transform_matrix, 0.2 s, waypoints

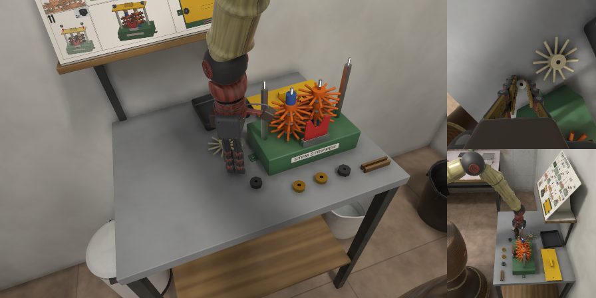R 587 173 23, 0 0 -100, 90 -44 0, 21. Base. Camera 125 263 545, 70 -9 -71, -24 -97 -11
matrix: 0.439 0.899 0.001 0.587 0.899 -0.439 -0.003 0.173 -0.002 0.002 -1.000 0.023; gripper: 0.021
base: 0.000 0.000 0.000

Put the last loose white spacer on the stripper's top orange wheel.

matrix: 0.439 0.899 0.001 0.587 0.899 -0.439 -0.003 0.173 -0.002 0.002 -1.000 0.042; gripper: 0.012
